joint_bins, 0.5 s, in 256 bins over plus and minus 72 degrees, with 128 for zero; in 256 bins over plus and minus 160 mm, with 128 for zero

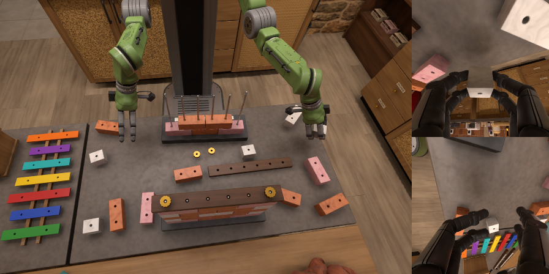R joints -3 -12 63 58 23 -115 26, 564 -238 109, 25 -24 -94, 95 22 20, 51, tips 19 7 138, 18 74 147, -18 74 146, -18 7 134. L joints 17 12 40 46 3 -94 -11, 604 471 83, 19 50 -85, -93 38 2, 33, tips 19 24 146, 18 -25 146, -18 -25 146, -18 25 145. Torso joints 722. Base. Camera 995 10 782, -48 5 -88, 5 100 2

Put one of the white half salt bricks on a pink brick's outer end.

128 128 128 128 128 128 128 104 128 128 128 128 128 128 128 128 128 128 128 128 128 126 139 128 149 108 103 37 128 128 128 128 128 128 128 128 128 128 128 128 128 128 128 128
